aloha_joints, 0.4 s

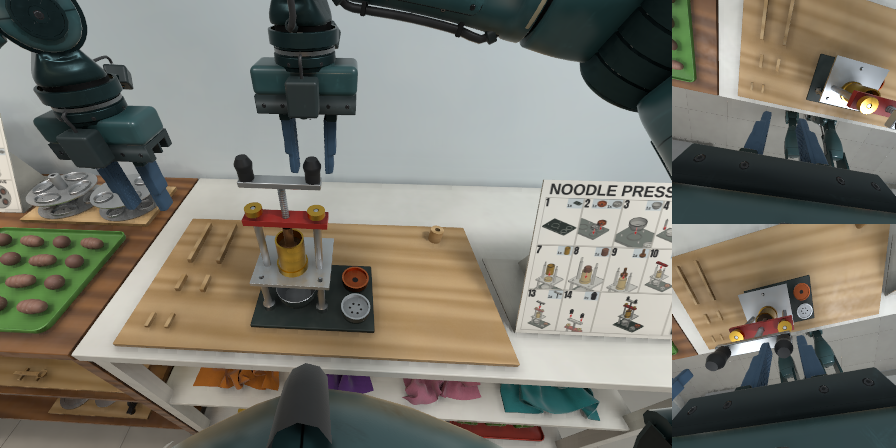R joints 113 13 -90 82 -68 98 -102, 447 -5 343, -1 0 -100, -14 -99 0, 36. L joints 120 49 -105 104 110 -93 44, 439 225 302, 1 0 -100, -15 -99 0, 36. Torso joints 405. Base. Camera 112 -7 538, 73 -7 -68, -9 -100 0
[2.102, 0.861, -1.838, 1.812, 1.926, -1.623, 0.770, 0.33, 1.975, 0.221, -1.569, 1.423, -1.185, 1.718, -1.775, 0.32, 0.405, 0.000, 0.000, 0.000]

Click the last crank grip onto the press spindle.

[2.103, 0.861, -1.838, 1.812, 1.927, -1.623, 0.770, 0.33, 2.055, 0.348, -1.536, 1.521, -1.113, 1.783, -1.774, 0.45, 0.405, 0.000, 0.000, 0.000]
